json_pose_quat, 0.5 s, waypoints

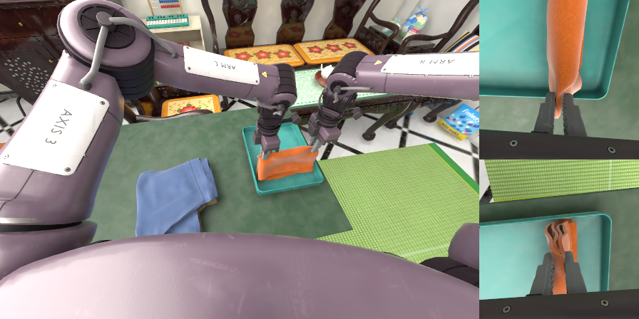R 498 -264 888, -9 -2 -100, -97 -22 10, 13. L 457 -76 887, -9 -2 -100, -97 -21 10, 10. Base. Head 2 58. Camera 126 1 1376, 53 2 -85, 4 -100 0
{"right": {"position": [0.498, -0.264, 0.888], "rotation": [0.038, 0.779, -0.625, -0.030], "gripper": 0.013}, "left": {"position": [0.457, -0.076, 0.887], "rotation": [0.039, 0.778, -0.626, -0.030], "gripper": 0.010}, "base": [0.000, 0.000, 0.000], "head": [0.037, 1.004]}

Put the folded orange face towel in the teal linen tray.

{"right": {"position": [0.577, -0.243, 0.792], "rotation": [-0.114, 0.771, -0.619, 0.093], "gripper": 0.009}, "left": {"position": [0.535, -0.056, 0.790], "rotation": [-0.113, 0.771, -0.620, 0.093], "gripper": 0.008}, "head": [0.038, 1.004]}
